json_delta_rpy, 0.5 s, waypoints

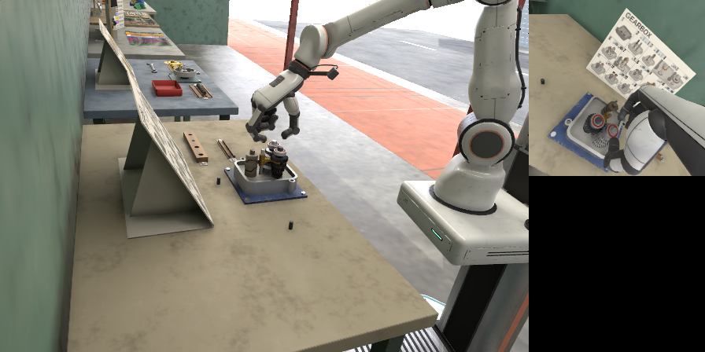R 549 -201 123, -10 -4 -99, 97 21 -11, 25, tips 23 34 154, 24 99 156, 9 62 105, -14 56 91, -31 56 83. Base. Camera 783 817 534, -19 -87 -45, -98 16 9

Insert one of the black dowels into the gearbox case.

{"arm": {"position": {"x": -1.3, "y": 25.8, "z": 40.5}, "rotation": {"roll": 1.7, "pitch": -5.7, "yaw": 10.6}, "thumb": {"thumb_x": 0.6, "thumb_y": -0.7, "thumb_z": 0.0}, "index": {"index_x": 0.7, "index_y": -0.7, "index_z": 0.0}, "middle": {"middle_x": 0.0, "middle_y": 0.0, "middle_z": 0.7}, "ring": {"ring_x": 0.0, "ring_y": 0.9, "ring_z": 3.5}, "little": {"little_x": 0.7, "little_y": -0.1, "little_z": 1.2}}, "base": {"forward": 0.0, "left": 0.2, "turn_left": 0.0}}
